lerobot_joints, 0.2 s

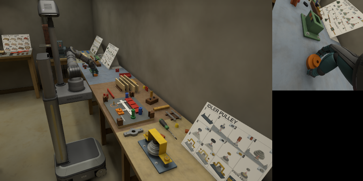R joints -93 58 -43 85 57 18 -17, 337 499 12, 1 0 -100, 72 69 0, 53, tips 13 5 105, 18 72 106, 3 71 105. Torso joints 581. Base. Camera -92 -1558 765, 39 82 -42, 91 -42 2
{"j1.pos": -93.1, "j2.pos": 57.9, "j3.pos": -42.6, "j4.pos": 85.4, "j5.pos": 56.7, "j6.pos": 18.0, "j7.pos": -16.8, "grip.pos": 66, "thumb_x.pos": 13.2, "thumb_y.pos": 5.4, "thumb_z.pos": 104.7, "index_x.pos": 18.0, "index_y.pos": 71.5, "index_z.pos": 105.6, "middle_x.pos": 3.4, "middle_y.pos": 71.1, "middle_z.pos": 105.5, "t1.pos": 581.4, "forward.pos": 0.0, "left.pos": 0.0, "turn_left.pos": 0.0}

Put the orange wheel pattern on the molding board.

{"j1.pos": -93.1, "j2.pos": 57.9, "j3.pos": -42.6, "j4.pos": 85.4, "j5.pos": 56.8, "j6.pos": 18.0, "j7.pos": -16.8, "grip.pos": 48, "thumb_x.pos": 13.1, "thumb_y.pos": 4.2, "thumb_z.pos": 104.7, "index_x.pos": 18.0, "index_y.pos": 67.1, "index_z.pos": 105.5, "middle_x.pos": 3.4, "middle_y.pos": 71.8, "middle_z.pos": 105.5, "t1.pos": 581.4, "forward.pos": 0.1, "left.pos": 0.0, "turn_left.pos": 0.0}
